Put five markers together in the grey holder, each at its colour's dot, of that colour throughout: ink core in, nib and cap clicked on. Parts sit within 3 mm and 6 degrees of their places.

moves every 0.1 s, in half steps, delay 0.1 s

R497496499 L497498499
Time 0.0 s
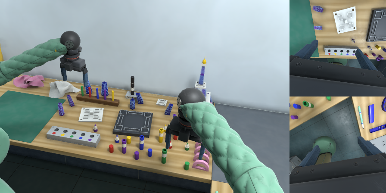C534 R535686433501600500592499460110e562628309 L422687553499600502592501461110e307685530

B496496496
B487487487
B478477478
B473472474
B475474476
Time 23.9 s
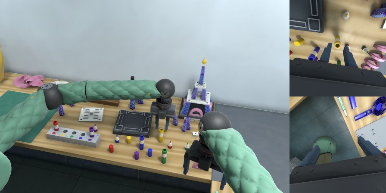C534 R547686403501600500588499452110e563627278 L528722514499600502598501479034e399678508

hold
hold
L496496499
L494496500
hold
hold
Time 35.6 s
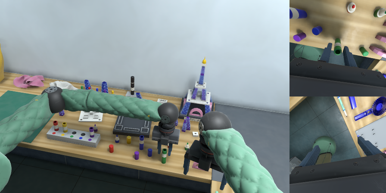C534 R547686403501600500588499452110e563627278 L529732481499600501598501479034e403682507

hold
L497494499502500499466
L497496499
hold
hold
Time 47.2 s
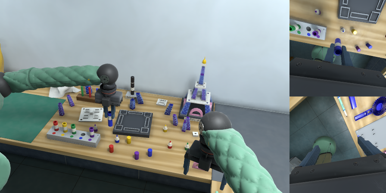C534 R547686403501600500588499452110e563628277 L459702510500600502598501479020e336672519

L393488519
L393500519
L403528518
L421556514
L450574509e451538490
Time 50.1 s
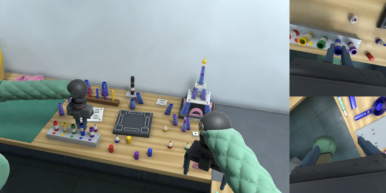C534 R547686403501600500588499452110e563628278 L433728515499600501598501479020e306686514

L498512501500500500515
L497502499502500499511
hold
hold
hold
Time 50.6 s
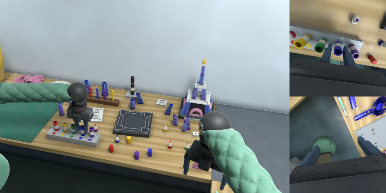C534 R547686403501600500588499452110e563628278 L433730515499600502598501479031e305687514

hold
L498482501500500500495
L498464501
L496440508
L495420518
L493418544e509464501
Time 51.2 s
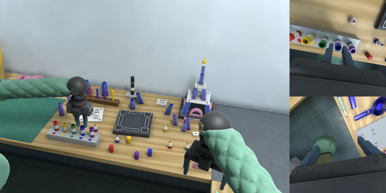C534 R547686403501600500588499452110e563628278 L433719517499600502598501479026e306682514

L491432572
L491456593
L493472605
L492480609
L494482609
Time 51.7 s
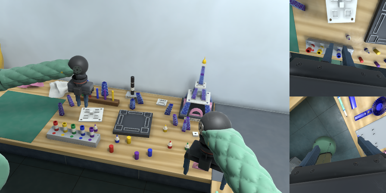C534 R547686404501600500588499452110e563628278 L432707542499600501598501479026e308678515

L495482606e536490510
L495480606
L493482607
L492486609
L490486608
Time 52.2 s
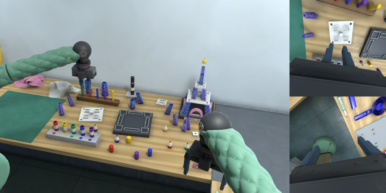C534 R547686403501600500588499452110e563628277 L431703571499600501598501479026e317675516

L491488605
L490506602
L489532591
L489560573
L494574548
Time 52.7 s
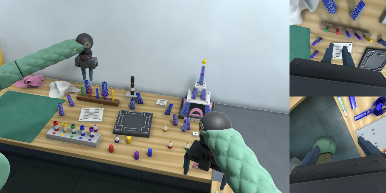C534 R547686403501600500588499452110e563628277 L429709597499600501598501479026e328676518

L497564524
L502540506
L499518498
L499504498
hold
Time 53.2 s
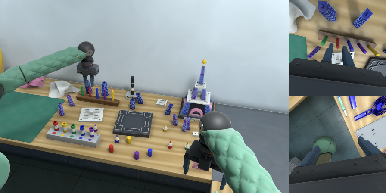C534 R547686403501600500588499452110e563628277 L429719600499600502598501479026e329681519

hold
hold
hold
L496506495
L495514491
L496520493
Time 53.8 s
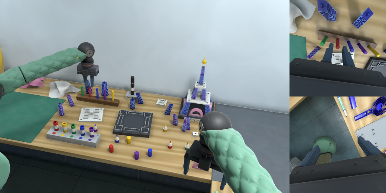C534 R547686403501600500588499452110e563628277 L429721599499600502598501479026e328682519

L497522499
L498514501
hold
hold
L497496497500500500474
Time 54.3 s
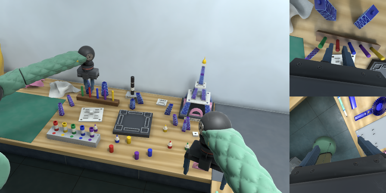C534 R547686403501600500588499452110e563628277 L429724599499600502598501479026e328683519

hold
hold
hold
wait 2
L497486499
L499470498
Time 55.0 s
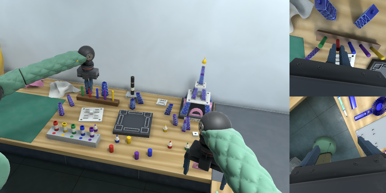C534 R547686403501600500588499452110e563628277 L429723599499600502598501479011e328683519

L499444496
L496424493e520464502
L489414478
L483412457
L474434435
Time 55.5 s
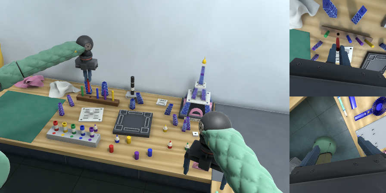C534 R547686403501600500588499452110e564628277 L427705594499600502598501479011e325674518

L467452420
L462466411
L463470409
L465472408
L465472406
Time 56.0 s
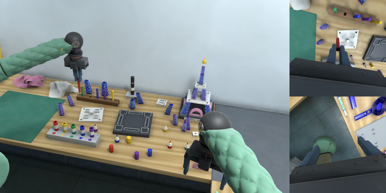C534 R547686403501600500588499452110e564628277 L418695572499600503598501479011e307673514

L465472406e450494482
L463472407e450488480
L463470409e451474477
L463468407e451470476
L462476405e453486477
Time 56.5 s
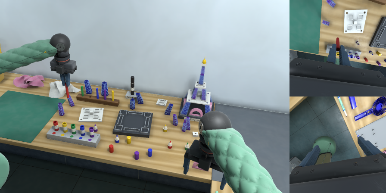C534 R547686403501600500588499452110e563628277 L408687544499600503598501479011e291667507

L462486405e456498478
L465512413
L470536423
L478558442
L484568463
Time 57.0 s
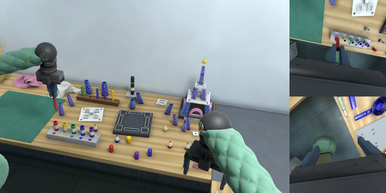C534 R547686403501600500588499452110e563628278 L401694526499600503598501479011e278670501

L492556481
L498538492
L499516496
hold
hold
